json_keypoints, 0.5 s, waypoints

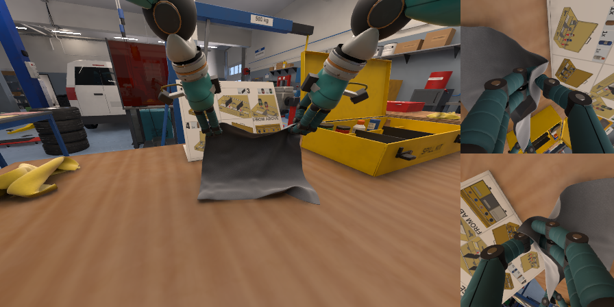R 599 -172 987, 53 17 -83, -85 11 -52, 0, tips 0 -6 145, 12 1 146, -12 3 147. L 598 43 985, 53 -18 -83, 85 11 52, 0, tips 0 6 146, 12 -4 147, -12 -5 148. Base. Head 0 22. Camera 201 0 1076, 93 0 -38, 0 -100 0
{"right": {"points": [535.6, -192.9, 1086.9, 607.6, -173.1, 992.4, 590.6, -170.9, 982.1], "thumb": [0.0, -6.3, 145.2], "index": [11.5, 0.9, 146.2], "middle": [-11.5, 2.6, 147.0]}, "left": {"points": [534.9, 64.1, 1084.2, 606.8, 44.1, 989.7, 589.8, 41.8, 979.4], "thumb": [0.0, 5.6, 146.3], "index": [11.5, -3.8, 147.3], "middle": [-11.5, -4.9, 147.7]}, "base": [0.0, 0.0, 0.000], "head": [0.002, 0.384]}

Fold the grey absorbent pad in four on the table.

{"right": {"points": [546.8, -192.5, 1076.5, 619.1, -172.7, 982.3, 602.2, -170.5, 971.9], "thumb": [0.0, 9.2, 137.1], "index": [11.5, -10.9, 140.2], "middle": [-11.5, -10.6, 140.7]}, "left": {"points": [546.8, 65.1, 1074.1, 618.8, 45.1, 979.7, 601.9, 42.8, 969.3], "thumb": [0.0, -13.2, 136.3], "index": [11.5, 10.3, 140.3], "middle": [-11.5, 10.4, 140.4]}, "head": [0.004, 0.382]}
